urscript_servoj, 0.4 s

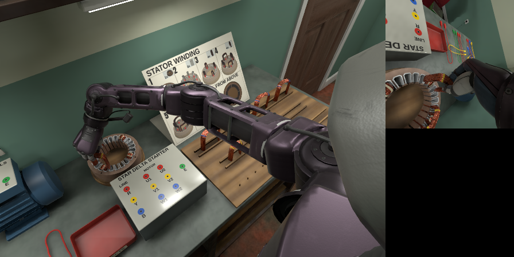R joints 72 29 -69 52 -78 70 86, 626 -133 131, 33 0 -95, -19 98 -7, 0, tips 14 31 105, 14 48 106, 5 37 58, -8 34 51, -18 34 46. Torso joints 688. Base. Camera 159 65 674, 34 -58 -74, -88 -47 -4
servoj([1.2588, 0.5044, -1.1995, 0.9070, -1.3578, 1.2212, 1.5084])
rq_move(255)
set_thumb([0.014, 0.031, 0.105])
set_index([0.014, 0.048, 0.106])
set_middle([0.005, 0.037, 0.058])
set_ring([-0.008, 0.034, 0.051])
set_little([-0.018, 0.034, 0.046])
set_torso([0.688])
set_base([0.000, 0.000, 0.0000])

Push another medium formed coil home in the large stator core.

servoj([1.2705, 0.4848, -1.2150, 0.8760, -1.3688, 1.2405, 1.5092])
set_thumb([0.014, 0.036, 0.104])
set_index([0.015, 0.044, 0.105])
set_base([0.000, 0.000, -0.0002])
